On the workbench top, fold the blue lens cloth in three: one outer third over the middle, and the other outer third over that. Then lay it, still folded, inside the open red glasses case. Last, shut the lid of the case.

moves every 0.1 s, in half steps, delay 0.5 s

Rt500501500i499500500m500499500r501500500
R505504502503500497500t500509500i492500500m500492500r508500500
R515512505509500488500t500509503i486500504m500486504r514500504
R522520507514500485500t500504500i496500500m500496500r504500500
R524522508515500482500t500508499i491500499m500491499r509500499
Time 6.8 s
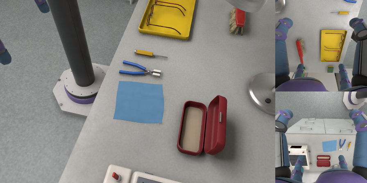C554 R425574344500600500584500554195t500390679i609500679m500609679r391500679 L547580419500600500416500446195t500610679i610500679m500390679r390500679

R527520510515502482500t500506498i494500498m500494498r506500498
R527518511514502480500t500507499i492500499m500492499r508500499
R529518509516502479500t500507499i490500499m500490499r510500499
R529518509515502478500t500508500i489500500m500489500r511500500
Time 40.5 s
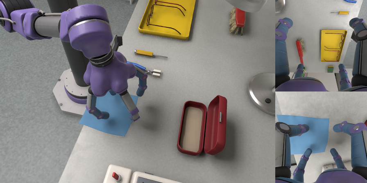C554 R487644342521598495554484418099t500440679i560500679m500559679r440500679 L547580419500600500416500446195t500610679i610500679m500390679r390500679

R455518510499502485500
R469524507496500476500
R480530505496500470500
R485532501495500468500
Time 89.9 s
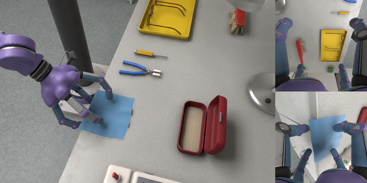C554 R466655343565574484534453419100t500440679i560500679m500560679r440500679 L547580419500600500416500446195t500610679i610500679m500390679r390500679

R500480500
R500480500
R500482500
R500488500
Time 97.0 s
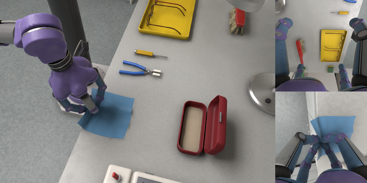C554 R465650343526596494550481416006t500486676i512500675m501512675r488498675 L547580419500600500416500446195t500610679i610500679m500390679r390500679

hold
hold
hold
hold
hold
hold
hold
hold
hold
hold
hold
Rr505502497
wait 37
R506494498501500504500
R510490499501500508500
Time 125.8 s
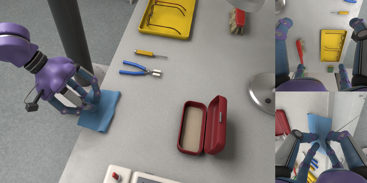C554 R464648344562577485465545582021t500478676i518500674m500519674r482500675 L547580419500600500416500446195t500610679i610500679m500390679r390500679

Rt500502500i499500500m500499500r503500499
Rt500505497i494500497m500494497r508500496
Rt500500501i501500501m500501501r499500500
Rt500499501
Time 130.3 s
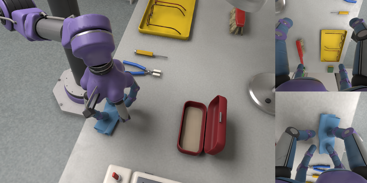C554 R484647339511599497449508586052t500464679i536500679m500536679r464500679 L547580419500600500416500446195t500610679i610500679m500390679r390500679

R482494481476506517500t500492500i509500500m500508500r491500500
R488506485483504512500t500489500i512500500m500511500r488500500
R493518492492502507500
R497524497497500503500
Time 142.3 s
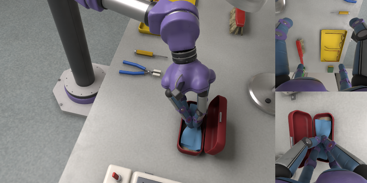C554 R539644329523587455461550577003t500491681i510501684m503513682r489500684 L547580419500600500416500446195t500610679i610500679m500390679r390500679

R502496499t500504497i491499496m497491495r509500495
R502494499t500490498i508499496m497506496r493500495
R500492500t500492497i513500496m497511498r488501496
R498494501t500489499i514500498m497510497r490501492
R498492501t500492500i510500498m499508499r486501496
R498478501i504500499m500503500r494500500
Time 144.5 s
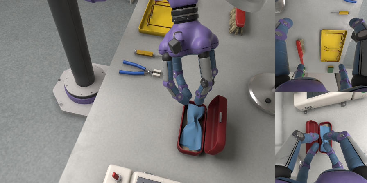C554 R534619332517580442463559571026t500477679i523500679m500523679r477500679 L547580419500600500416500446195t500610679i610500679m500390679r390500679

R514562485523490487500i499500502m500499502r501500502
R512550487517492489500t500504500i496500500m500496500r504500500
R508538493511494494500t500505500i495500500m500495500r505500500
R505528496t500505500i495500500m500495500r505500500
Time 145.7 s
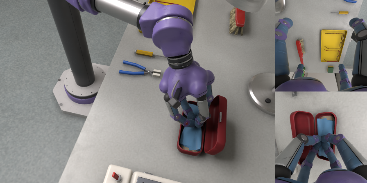C554 R540643328531588464461546580004t500488678i512500678m500512678r489500678 L547580419500600500416500446195t500610679i610500679m500390679r390500679

Ri489500494m500489494r511500493
R499490498i490500494m500490494r511500494
R497474499
R494458500498502501500r510500494
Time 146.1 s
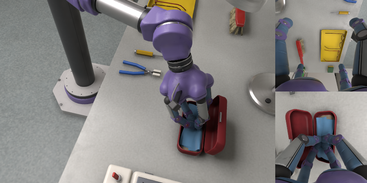C554 R541645328531588464461547579002t500489678i511500678m500511678r490500678 L547580419500600500416500446195t500610679i610500679m500390679r390500679

R490452501494504502500
R488444502489504504500t500506497
R484440502484506508500
R481434500482508509500t500504497i493500495m500493495r508500495
R480434499480510509500t500497499i502500498m500502498r498500498
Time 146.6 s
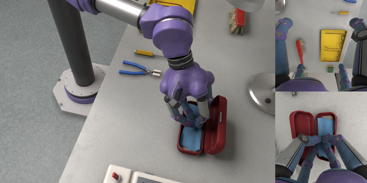C554 R540643328532588464461547579002t500489678i511500678m500511678r490500678 L547580419500600500416500446195t500610679i610500679m500390679r390500679

R485442495479510507500t500490500i510500500m500510500r489500500
R494456494481508507500t500473504i525500502m500525502r475500502
R499470492484508508500t500488501i513500502m500513502r487500502
R504480492486508507500t500484500i519500501m500519501r481500501
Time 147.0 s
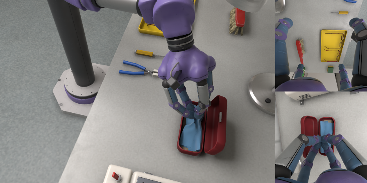C554 R537630328527585455462553576003t500489678i511500678m500511678r490500678 L547580419500600500416500446195t500610679i610500679m500390679r390500679

R508486493485506505500t500496498i507500500m500507500r493500500
R509488490485506505500t500484499i518500500m500518500r482500500
R510490488485506505500t500493500i508500500m500508500r492500500
R511492490483506506500t500484500i517500500m500517500r482500500
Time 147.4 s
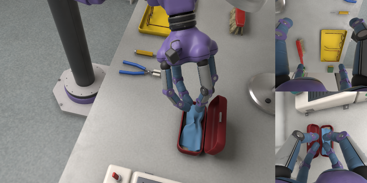C554 R534618326520579442464561571034t500471680i525500678m500525678r475500678 L547580419500600500416500446195t500610679i610500679m500390679r390500679

R511500490483506506500t500492500i509500500m500509500r491500500
R511516490487506505500t500482500i518500500m500518500r482500500
R513534493493504505500t500493500i508500500m500508500r492500500
R510540499t500484500i517500500m500517500r483500500
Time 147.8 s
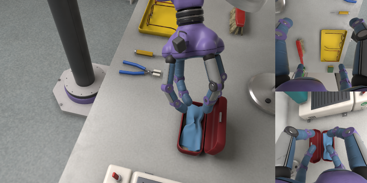C554 R535615324513573433465566566062t500459678i540500678m500540678r460500679 L547580419500600500416500446195t500610679i610500679m500390679r390500679

R506538500t500477500i524500500m500524500r476500500
R504542499t500467500i534500500m500534500r466500500
R504542499t500463500i537500500m500537500r463500500
R504540499t500473500i531500499m500531499r469501499
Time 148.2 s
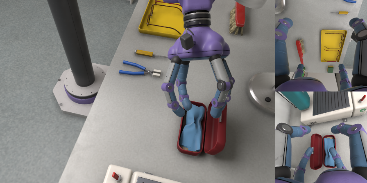C554 R537616321507567426465571561093t500443679i556500679m500556679r444500679 L547580419500600500416500446195t500610679i610500679m500390679r390500679

R502530499t500484499m500519499r477502497
R502516499500498500500t500496500m499509499r486503497
Rt500497500i502500500
R500500500m500500501r502500501
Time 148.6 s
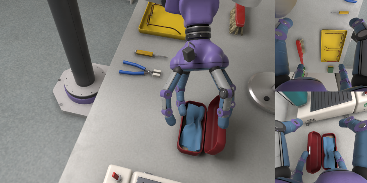C554 R539625321506566425464571560152t500413679i585500679m500585679r415498680 L547580419500600500416500446195t500610679i610500679m500390679r390500679

Rt500499500r506499502
hold
Rm500499500r504500501
hold
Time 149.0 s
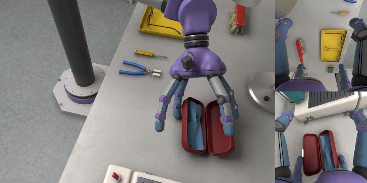C554 R539630321507566425464571560195t500392679i610500678m500610678r385500677 L547580419500600500416500446195t500610679i610500679m500390679r390500679

hold
Rr501500501
hold
R498500501499500498500
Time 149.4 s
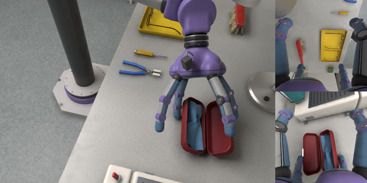C554 R539630321507566425464571560195t500390679i610500679m500610679r388500678 L547580419500600500416500446195t500610679i610500679m500390679r390500679

R494498502499500496500
R487498505497500492500
R482496504497500491500
R480498503497500491500
R482496502497500491500r500501500
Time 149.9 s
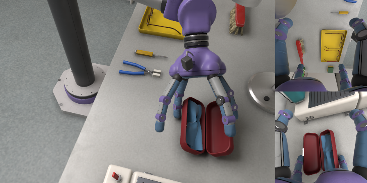C554 R539630321507566425464571560195t500391679i610500679m500610679r390500679 L547580419500600500416500446195t500610679i610500679m500390679r390500679

R482498504499500490500
R484498504499500492500
R486498503498502494500
R492498501
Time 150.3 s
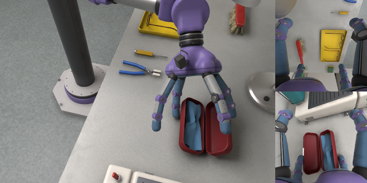C554 R537629322510565425468574559195t500391679i610500679m500610679r390499679 L547580419500600500416500446195t500610679i610500679m500390679r390500679

R496500501499500498500
hold
hold
R509492495500490506500
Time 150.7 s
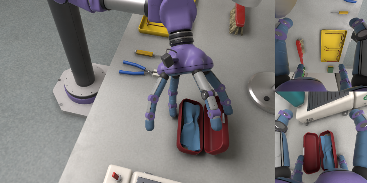C554 R533628322515563424473577558195t500391679i610500679m500610679r390500679 L547580419500600500416500446195t500610679i610500679m500390679r390500679

R516488490500480513500
R516490490503484514500
R512498498502494512500
R506508500
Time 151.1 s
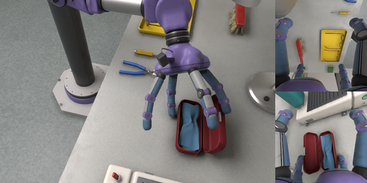C554 R532628323516562423475578558195t500391679i610500679m500610679r390500679 L547580419500600500416500446195t500610679i610500679m500390679r390500679

R501520502500500500500t500504500i495500500m500496500r504500500
R501520502500500500500t500503501i494500502m500495502r505500502
R503514503501500504500t500503500i497500500m500497500r503500500
R503506503t500502500i496500501m500496501r504500501
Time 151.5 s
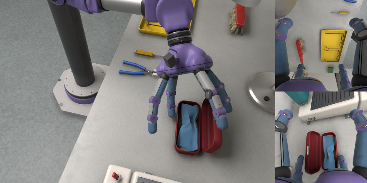C554 R535627321519564426464575556195t500391679i610500679m500610679r390500679 L547580419500600500416500446195t500610679i610500679m500390679r390500679

Rt500506501i491500502m500491502r509501502
Rt500509503i485500504m499485504r515501504
R500502500t500508502m499486503
Rt500495498i508500498m498505498r495502498
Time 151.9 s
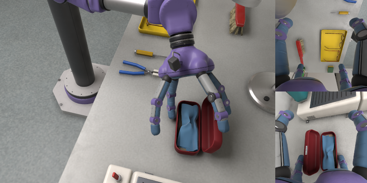C554 R535629321517565426462574556193t500393679i606500679m500606679r393500680 L547580419500600500416500446195t500610679i610500679m500390679r390500679

Rm496509496r491504496
Rm495511496r490505496
Rm497508497r494504497
Rm499503499r498502499
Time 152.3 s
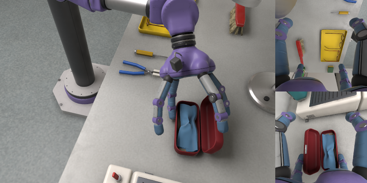C554 R536630322516566426461573556185t500398680i600500681m501602680r397498680 L547580419500600500416500446195t500610679i610500679m500390679r390500679

R498502501499498498500t500505500i497500499m501493501r507499501
R492504503498496494500
R486506503499496490500t500505500i496500499m501492501r504499501
R486502503498496488500i496500500m500493501r500500501
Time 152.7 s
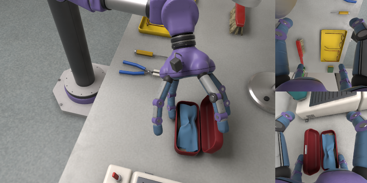C554 R536630322516566426461573556191t500395679i604500680m500606679r394500679 L547580419500600500416500446195t500610679i610500679m500390679r390500679

R487502505499498485500t500508500i495500500m500494501
R486502507498500484500i495500500m499494500
R484502508498500482500t500508500i489500500m499489500
R483504506497500480500t500506500i495500500m499495500
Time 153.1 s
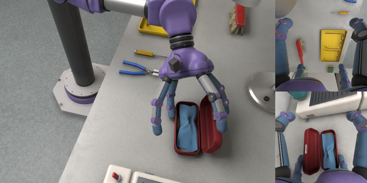C554 R535631322518565426462574555186t500398679i602500679m500604678r396500678 L547580419500600500416500446195t500610679i610500679m500390679r390500679

R483506506497500480500t500505500i489500500m499488500r500501500
R483506506497500480500t500504500i495500500m499494500
R484508508497500480500t500504500i488500500m499488500
R486508507498500482500t500505500i495500500m500494500
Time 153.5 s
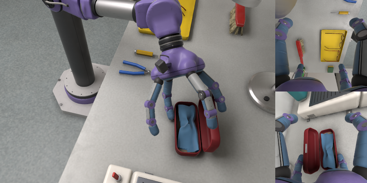C554 R532631323526562426469578554172t500406679i597500679m501597679r396499679 L547580419500600500416500446195t500610679i610500679m500390679r390500679

R487510507498500484500t500505500i489500500m500488500
R487510505498500484500t500505500i495500500m500494500
R489510506497500486500t500505500i490500500m499489500
R491510505498500488500t500505500i495500500m499495500
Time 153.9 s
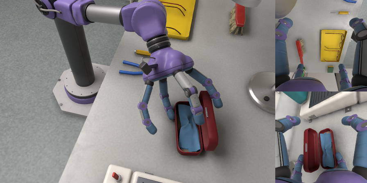C554 R529632325535556425481583553154t500413679i586500679m500587679r396500679 L547580419500600500416500446195t500610679i610500679m500390679r390500679

R494508506499500490500t500505500i495500500m499495500
R491508505499498490500t500505500i495500500m499495500
R495506504t500505500i495500500m500495500
R497504503499500496500t500505500i495500500m500495500
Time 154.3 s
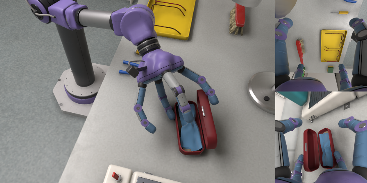C554 R526633326541550424492585552138t500419679i576500679m501576679r396500679 L547580419500600500416500446195t500610679i610500679m500390679r390500679

Rt500505500
R500500500500500500500t500497500i499500500m500499500r502500500
Rt500499500i495500500m500495500r507500502
Rt500503500i489500499m500489499r513500503
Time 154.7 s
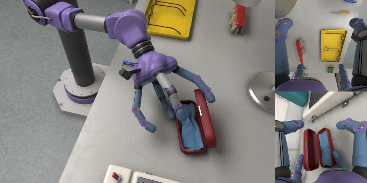C554 R525635327545546423499586550126t500425679i570500679m500570679r396500679 L547580419500600500416500446195t500610679i610500679m500390679r390500679

Rt500509499i485500498m500485498r517500504
hold
Rt500511499i487500498m500487498r516501500
Rt500511499i489500498m500489498r513501499
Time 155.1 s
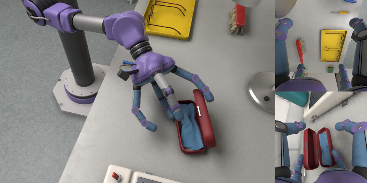C554 R524635328546545423500586550117t500429679i566500679m500566679r396500679 L547580419500600500416500446195t500610679i610500679m500390679r390500679

Rt500510499i490500498m500490498r512500498
Rt500493501i519500503m500519503r514500498
Rr516500496
Rr511500498
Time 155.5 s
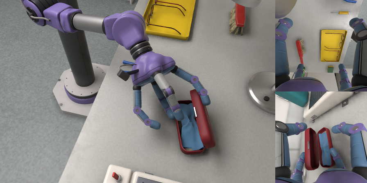C554 R525635328546545423500586550098t500435678i553500677m500553677r411499682 L547580419500600500416500446195t500610679i610500679m500390679r390500679

Rm499509500
Rm499505500r500500501
Rt500499500m499504500r498500500
R500498500t500489500i511500500m499514500r488500500
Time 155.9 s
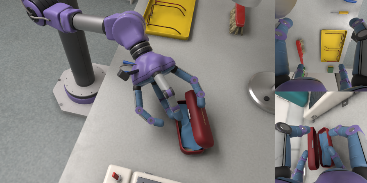C554 R524635328546545423500586550082t500444678i546500676m500545676r426500681 L547580419500600500416500446195t500610679i610500679m500390679r390500679

R498494501m500512500r489500500
R497488492499494504500m500508500
R500488481500486513500m500504499
R504484469501480521500m500501500
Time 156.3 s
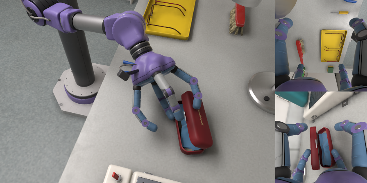C554 R524635328546545423500586550111t500435679i565500679m500565679r436500679 L547580419500600500416500446195t500610679i610500679m500390679r390500679

R504484464501476525500m500499500
R502486463500478523500
R498492465500486517500
R490498472501494515500
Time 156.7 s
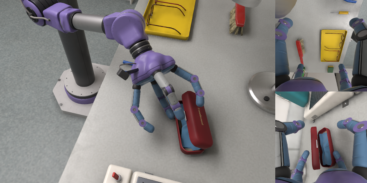C554 R524634328546545424499586550130t500425679i574500679m500575679r426500679 L547580419500600500416500446195t500610679i610500679m500390679r390500679

R481504481500498517500
R477504489497500522500
R480500497497500527500
R487498498497500529500
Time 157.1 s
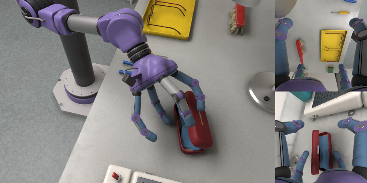C554 R525631321550553432476584548133t500424679i575500679m500576679r425500679 L547580419500600500416500446195t500610679i610500679m500390679r390500679

R491496499499502528500
R496496499499502520500
hold
hold
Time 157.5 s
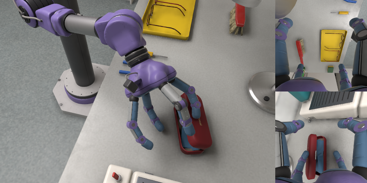C554 R521632316544559433464581547132t500424679i575500679m500576679r424500679 L547580419500600500416500446195t500610679i610500679m500390679r390500679

R500498500501500502500
hold
R500500500500500500500
hold
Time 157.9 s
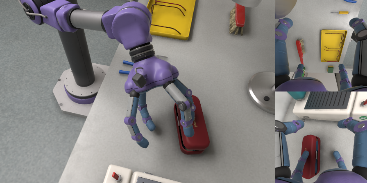C554 R519631316533565432450573546132t500424679i575500679m500576679r424500679 L547580419500600500416500446195t500610679i610500679m500390679r390500679

hold
R500504500
R498508501501500502500
R498510501
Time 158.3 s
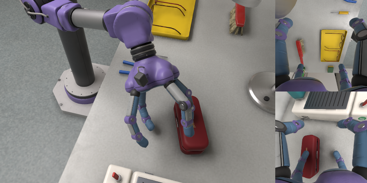C554 R519631316532566432449573546132t500424679i575500679m500576679r424500679 L547580419500600500416500446195t500610679i610500679m500390679r390500679

R498510501499500503500
R497510499499500503500
R497510499
R497512499501500504500
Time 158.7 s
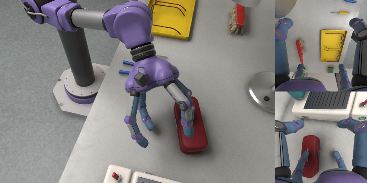C554 R519632316532566432449573546132t500424679i575500679m500576679r424500679 L547580419500600500416500446195t500610679i610500679m500390679r390500679

R497514499499500504500
Rr499505500
R500500500500500500500
hold
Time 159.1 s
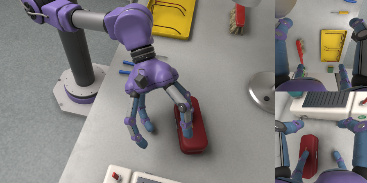C554 R518633316531566432448572546132t500424679i575500679m500576679r425499679 L547580419500600500416500446195t500610679i610500679m500390679r390500679

Rr498507501
R500502500
Rr498506501
Rr498506500
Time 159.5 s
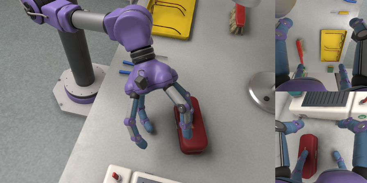C554 R518634316531566432447572545132t500424679i575500679m500576679r425495678 L547580419500600500416500446195t500610679i610500679m500390679r390500679

hold
R500508500r497506500
R500510500
R500510500499500504500r497506500
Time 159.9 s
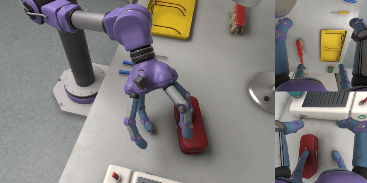C554 R518634316532566432448572546132t500424679i575500679m500576679r425499679 L547580419500600500416500446195t500610679i610500679m500390679r390500679

R500512500
Rr496507500
R499514498
hold
R497514499r495508500
Rr494508501
Rr494509501
hold
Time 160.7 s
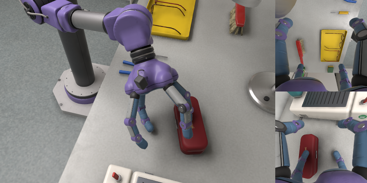C554 R518634316532566432448572546132t500424679i575500679m500576679r426499679 L547580419500600500416500446195t500610679i610500679m500390679r390500679

hold
R496488501r494510500
R490474501r493510500
R482460504
